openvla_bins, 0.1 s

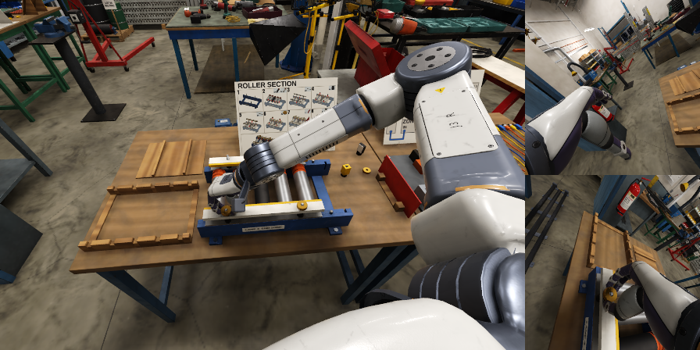R -101 97 627, 0 69 72, -95 -23 22, 23, tips 14 28 124, 24 66 125, 6 66 125, -10 43 56, -22 42 51. L -530 53 184, -19 35 92, 41 88 -25, 96, tips 15 12 123, 21 -106 124, 4 -106 125, -13 -107 122, -28 -104 102. Base. Camera 654, 0 -69 -72

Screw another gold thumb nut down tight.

128 129 128 128 152 154 21 128 128 128 128 128 128 128 128 128 128 128 128 128 128 128 128 128 128 128 128 128 255 128 128 128 128 128 128 128 128 128 128 128 128 128 128 128 128 128 128
